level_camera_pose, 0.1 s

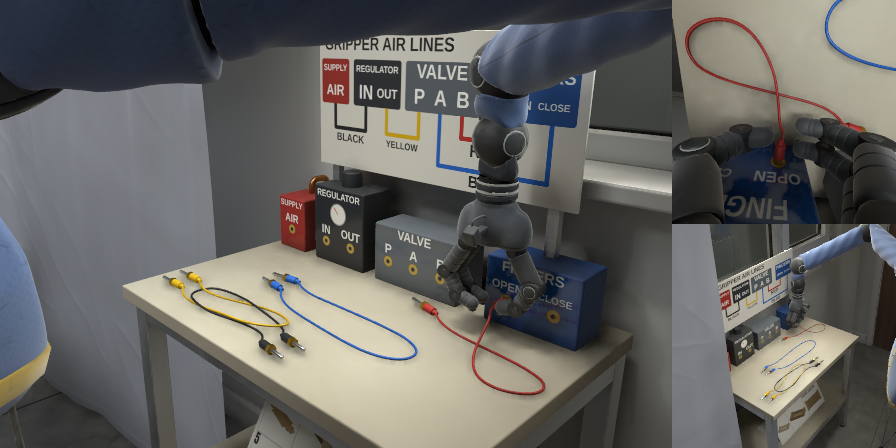R 234 402 862, 2 100 3, -74 -1 68, 23, tips 0 -23 159, 15 22 160, -15 22 160. Camera 447, 0 29 96, 100 1 0
R558601466502600503426499568023t500500500i500500500m500500500

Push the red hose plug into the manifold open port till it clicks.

R552593465501600503418499557023i500501500
